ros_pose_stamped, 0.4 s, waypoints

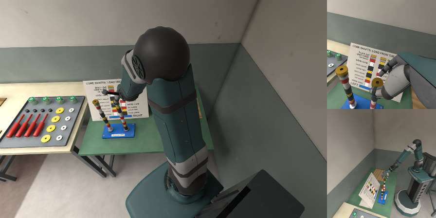R 583 27 1056, 31 43 -85, 81 -58 0, 22, tips 16 20 125, 15 70 125, 7 45 63. Base. Head -36 52. Camera 2 129 1645, 50 -36 -78, -58 -81 0
pose: {position: {x: 0.5832, y: 0.0275, z: 1.0561}, orientation: {x: -0.856, y: -0.438, z: -0.243, w: 0.126}}
gripper: {position: 0.0223}
thumb: {thumb_x: 0.0160, thumb_y: 0.0199, thumb_z: 0.1245}
index: {index_x: 0.0154, index_y: 0.0696, index_z: 0.1255}
middle: {middle_x: 0.0068, middle_y: 0.0446, middle_z: 0.0630}
base: {forward: 0.0000, left: 0.0000, turn_left: 0.000}
head: {pan: -0.621, tilt: 0.902}

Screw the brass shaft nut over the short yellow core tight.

pose: {position: {x: 0.5836, y: 0.0338, z: 1.0746}, orientation: {x: -0.837, y: -0.502, z: -0.195, w: 0.097}}
gripper: {position: 0.0280}
thumb: {thumb_x: 0.0150, thumb_y: 0.0174, thumb_z: 0.1246}
index: {index_x: 0.0156, index_y: 0.0774, index_z: 0.1255}
middle: {middle_x: 0.0066, middle_y: 0.0435, middle_z: 0.0739}
base: {forward: 0.0001, left: 0.0000, turn_left: 0.000}
